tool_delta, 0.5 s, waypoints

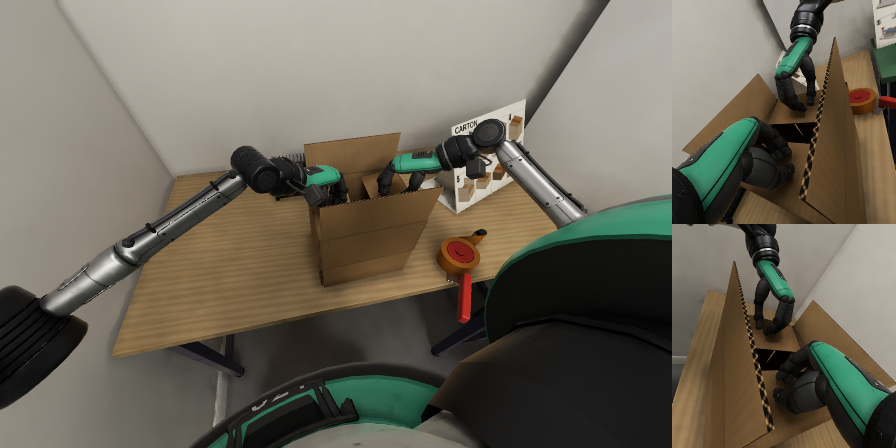R 137 379 405, -25 97 -6, -91 -21 36, 11, tips 15 35 124, 21 60 125, 4 61 125, -13 61 121, -28 63 109. L 4 378 372, 25 97 7, -62 21 -75, 10, tips 15 -35 124, 21 -61 126, 4 -60 126, -12 -61 121, -27 -63 110. Base. Camera 1409, 1 76 65, 100 -1 0

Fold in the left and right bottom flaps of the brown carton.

R504518435501500500502t501498500i499501501m500500500r500500500l500500500 L518481436497499507559t501533500i500471500m500472500r500473500l500475500 B500500500
